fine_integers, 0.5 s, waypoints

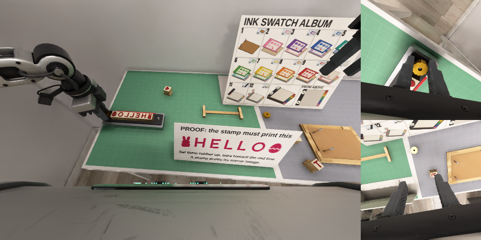R 355 -372 241, 0 0 -100, -3 -100 0, 47. L 359 284 45, 0 0 -100, 96 29 0, 24. Base. Head 0 59. Camera 108 0 419, 52 0 -86, 0 -100 0
35469,-37202,24099,-31376,417,20,4730,35883,28363,4481,-18668,-25220,44,2414,0,0,0,13,10289

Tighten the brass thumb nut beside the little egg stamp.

35457,-37214,24092,-31374,417,19,4730,36066,28283,4477,-25063,-18861,5,1984,-19,-1,-1,12,10285
